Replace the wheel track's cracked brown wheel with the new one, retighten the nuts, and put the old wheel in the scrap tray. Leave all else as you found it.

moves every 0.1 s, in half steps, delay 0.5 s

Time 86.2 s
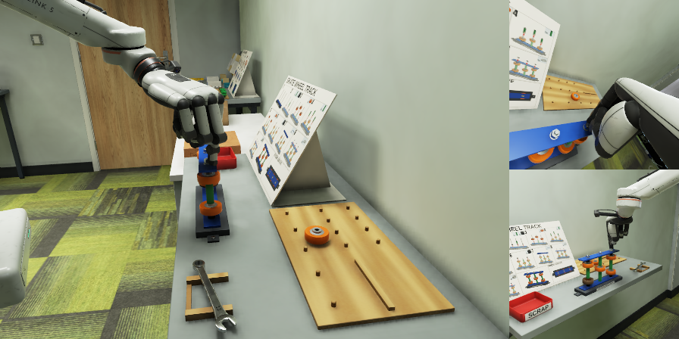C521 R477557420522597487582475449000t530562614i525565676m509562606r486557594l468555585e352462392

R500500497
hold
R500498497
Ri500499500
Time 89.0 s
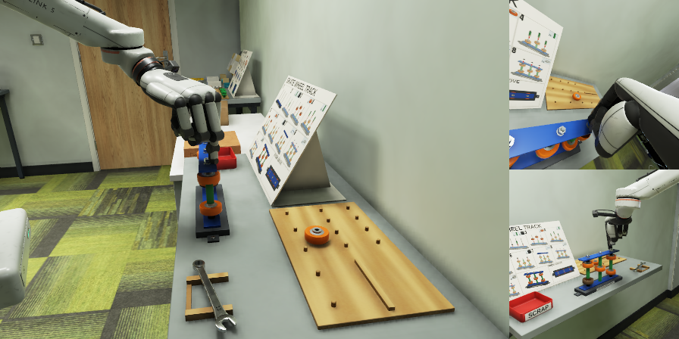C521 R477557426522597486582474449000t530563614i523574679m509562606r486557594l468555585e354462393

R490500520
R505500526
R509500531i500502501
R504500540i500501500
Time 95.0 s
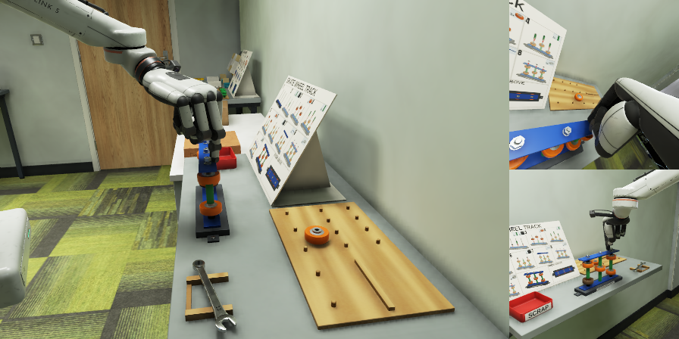C521 R478557427522597486582474449000t530563614i524570677m509562606r486557594l468555585e356462394

R514500525
R529500521
R530500509
R504500482i500498499
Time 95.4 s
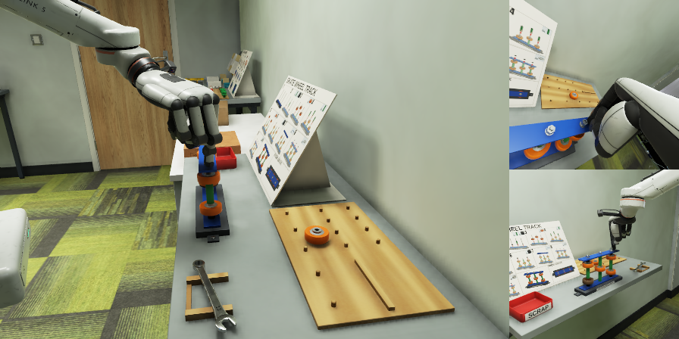C521 R475557420522597487582474449000t530563614i525567676m509562606r486557594l468555585e351462391

R475498459i500501500
R473498465
hold
R499500498
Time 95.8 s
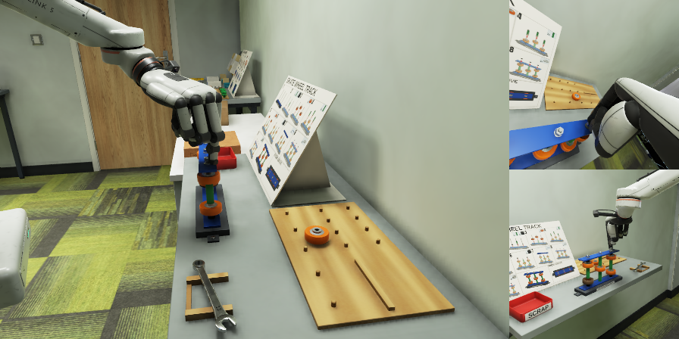C521 R478557424522597486582474449000t530563614i524569677m509562606r486557594l468555585e355462393

hold
hold
hold
hold
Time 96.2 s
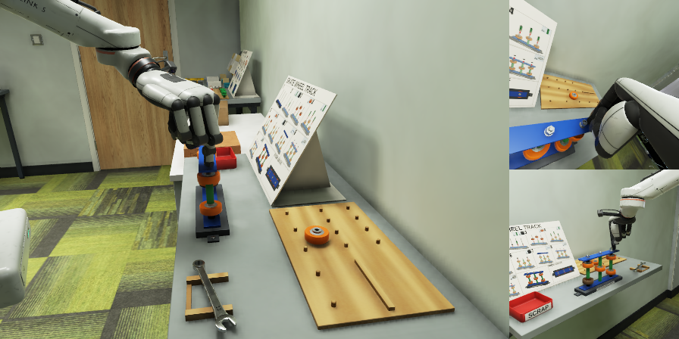C521 R476557418522597487582474449000t530563614i525565676m509562606r486557594l468555585e351462391

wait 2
R520498522
R534498547
R513500559
R480498556
R465496556
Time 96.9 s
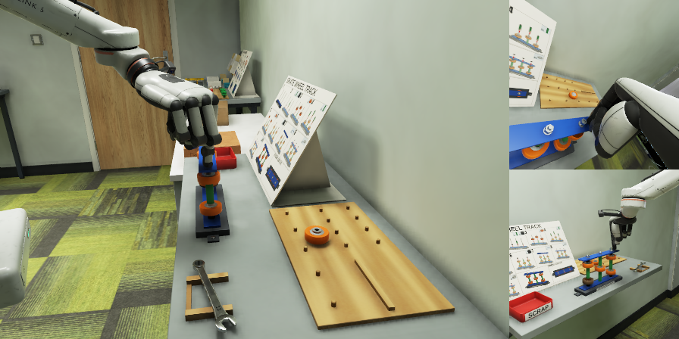C521 R476557418522597486582474449000t530562614i525565676m509562606r486557594l468555585e351462391

R465498553
R475500543
R483502531
R498500524
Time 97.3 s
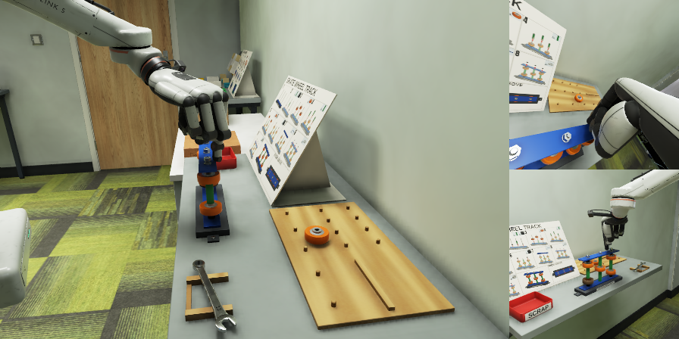C521 R478557430522597486582474449000t530562614i525565676m509562606r486557594l468555585e357462395

R508500524i499503501
R509502534i500502501
R504502535i500499500
R515502509i501494498
